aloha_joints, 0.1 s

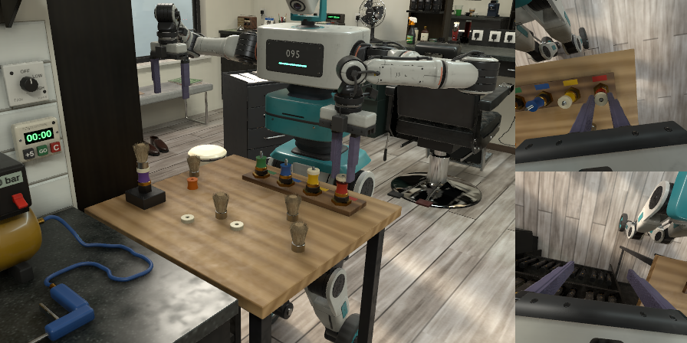R joints 116 100 -86 129 -74 115 -148, 256 -422 180, 0 0 -100, 0 100 0, 128. L joints 98 71 -93 124 95 -92 49, 366 301 90, 0 0 -100, 7 100 0, 31. Torso joints 356. Base. Camera 1379 803 542, -74 -56 -37, -61 80 0
[1.712, 1.242, -1.630, 2.160, 1.653, -1.605, 0.851, 0.25, 2.016, 1.746, -1.501, 2.253, -1.293, 2.009, -2.576, 1.00, 0.356, 0.000, 0.000, 0.000]

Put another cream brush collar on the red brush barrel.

[1.708, 1.243, -1.632, 2.164, 1.649, -1.600, 0.854, 0.00, 2.016, 1.746, -1.501, 2.253, -1.293, 2.009, -2.576, 1.00, 0.356, 0.000, 0.000, 0.000]
